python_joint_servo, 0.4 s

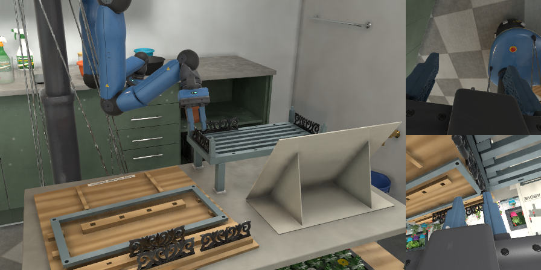R joints 36 -10 138 -28 -108 -128, 271 -475 1052, -4 -51 -86, 98 -17 6, 28. L joints 35 -11 115 -14 -108 -17, 268 409 900, -21 15 -97, 34 -92 -21, 94. Torso joints 777. Base. Camera -185 -1562 1492, 37 85 -37, 92 -39 2
right.servo_j([0.624, -0.174, 2.404, -0.483, -1.891, -2.240])
right.gripper.move(0.028)
left.servo_j([0.603, -0.196, 2.001, -0.251, -1.885, -0.305])
left.gripper.move(0.094)
torso.move(0.777)
base.move(0.000, 0.000, 0.000)

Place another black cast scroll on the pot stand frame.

right.servo_j([0.831, -0.092, 2.359, -0.504, -1.912, -1.947])
